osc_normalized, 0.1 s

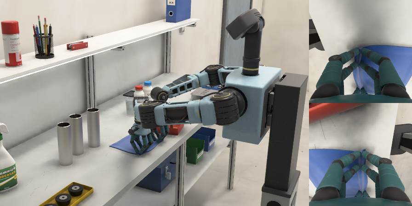R 509 -135 21, 0 0 -100, -100 9 0, 0, tips 19 -7 132, 19 9 132, -19 8 131, -19 -9 131. L 522 17 21, 0 0 -100, 100 -8 0, 1, tips 19 8 131, 19 -9 131, -19 -13 130, -19 5 130. Camera -334 1536 839, 44 -84 -32, -89 -46 1

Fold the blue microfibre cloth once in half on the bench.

[-0.057, 0.009, 0.072, 0.000, 0.000, 0.000, 1.00, 0.000, 0.000, 0.000, 0.000, 0.000, 0.000, 0.000, 0.000, 0.000, 0.000, 0.000, 0.000, -0.059, 0.001, 0.072, 0.000, 0.000, 0.000, 1.00, 0.000, 0.000, 0.000, 0.000, 0.000, 0.000, 0.000, 0.000, 0.000, 0.000, 0.000, 0.000]
